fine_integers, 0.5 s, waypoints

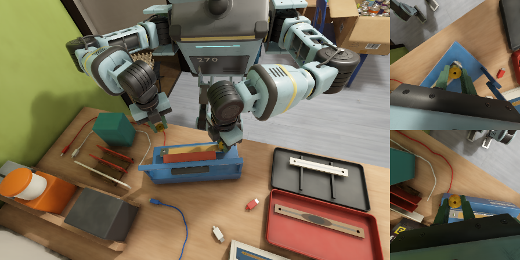R 515 -171 130, 0 0 -100, -54 84 0, 27. L 548 47 98, 0 0 -100, 79 61 0, 27. Camera 841 56 624, -54 -17 -82, -14 98 -11
51461,-17119,12965,-8796,30147,-33,2690,54828,4734,9844,-13886,-28150,-26,2690

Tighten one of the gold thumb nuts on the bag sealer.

51492,-17071,12949,-8727,30155,-22,1706,54921,4656,9849,-14034,-28153,-15,3990
